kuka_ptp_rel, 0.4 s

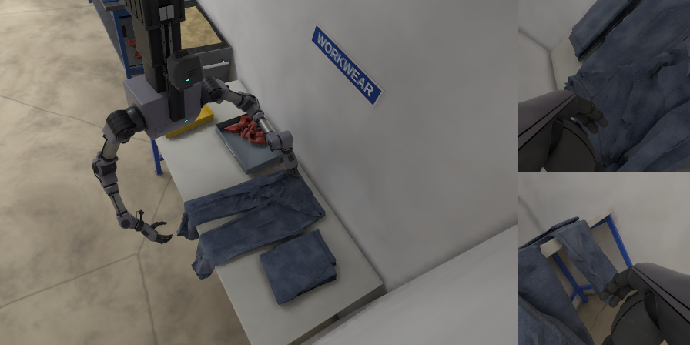R joints -20 19 73 119 -42 -48, 281 -205 684, 15 87 -47, 98 -18 0, 73, tips 15 2 125, 24 90 125, 5 91 125, -15 91 122, -37 89 109. L joints -9 51 107 41 -67 3, 423 504 910, -17 17 -97, -97 15 20, 77, tips 15 -1 125, 25 -92 126, 5 -93 125, -15 -93 122, -37 -88 109. Torso joints 514. Base. Camera 1030 -493 2415, -36 46 -81, 62 77 16

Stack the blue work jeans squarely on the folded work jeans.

R: PTP_REL {A1 2.69, A2 -5.34, A3 -4.06, A4 -3.24, A5 0.35, A6 -2.75}
L: PTP_REL {A1 -4.08, A2 -2.37, A3 -1.46, A4 -0.78, A5 11.08, A6 -0.76}
L: GRIP(62.4)
L: SET_thumb({thumb_x 0.1, thumb_y -9.4, thumb_z 0.0})
L: SET_index({index_x -0.3, index_y 5.6, index_z 0.0})
L: SET_middle({middle_x 0.0, middle_y 3.4, middle_z 0.0})
L: SET_ring({ring_x 0.0, ring_y 2.0, ring_z 0.0})
